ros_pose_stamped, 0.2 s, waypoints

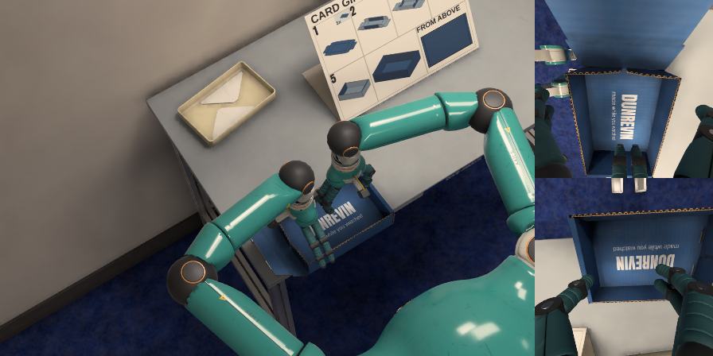R 492 -62 86, 0 0 -100, 0 100 0, 85, tips 0 -51 146, 12 51 147, -12 51 147. L 483 62 64, 0 0 -100, 100 -1 0, 126, tips 0 99 128, 12 -98 131, -12 -98 131. Base. Camera -219 395 1676, 46 -18 -87, -52 -85 -10
right_pose: {position: {x: 0.4917, y: -0.0621, z: 0.0863}, orientation: {x: 0.001, y: -1.000, z: 0.002, w: 0.002}}
right_gripper: {position: 0.0849}
right_thumb: {thumb_x: 0.0000, thumb_y: -0.0508, thumb_z: 0.1456}
right_index: {index_x: 0.0115, index_y: 0.0514, index_z: 0.1468}
right_middle: {middle_x: -0.0115, middle_y: 0.0509, middle_z: 0.1468}
left_pose: {position: {x: 0.4828, y: 0.0619, z: 0.0641}, orientation: {x: 0.711, y: 0.703, z: 0.001, w: 0.000}}
left_gripper: {position: 0.1261}
left_thumb: {thumb_x: 0.0000, thumb_y: 0.0992, thumb_z: 0.1277}
left_index: {index_x: 0.0115, index_y: -0.0981, index_z: 0.1313}
left_middle: {middle_x: -0.0115, middle_y: -0.0978, middle_z: 0.1315}
base: {forward: 0.0000, left: 0.0000, turn_left: 0.000}

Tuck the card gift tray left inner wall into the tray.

right_pose: {position: {x: 0.4934, y: -0.0430, z: 0.0599}, orientation: {x: 0.001, y: -1.000, z: -0.005, w: -0.002}}
right_gripper: {position: 0.0857}
right_thumb: {thumb_x: 0.0000, thumb_y: -0.0512, thumb_z: 0.1455}
right_index: {index_x: 0.0115, index_y: 0.0513, index_z: 0.1469}
right_middle: {middle_x: -0.0115, middle_y: 0.0510, middle_z: 0.1469}
left_pose: {position: {x: 0.4839, y: 0.0819, z: 0.0914}, orientation: {x: 0.714, y: 0.700, z: 0.000, w: 0.000}}
left_thumb: {thumb_x: 0.0000, thumb_y: 0.1017, thumb_z: 0.1254}
left_index: {index_x: 0.0115, index_y: -0.1020, index_z: 0.1283}
left_middle: {middle_x: -0.0115, middle_y: -0.1020, middle_z: 0.1284}
base: {forward: -0.0004, left: 0.0001, turn_left: 0.000}
